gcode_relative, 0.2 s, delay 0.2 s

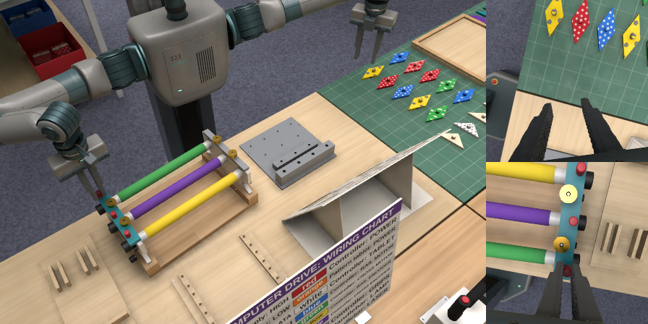R 449 -434 1039, 0 0 -100, 15 -99 0, 12. L 397 498 1060, 0 0 -100, 87 50 0, 45. Base. Camera 1224 -378 1902, -58 28 -76, 49 87 -6

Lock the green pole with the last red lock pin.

T1 G91 G1 X-0.1 Y0.2 Z-4.3 A0.0 B0.0 C0.0 S0.0
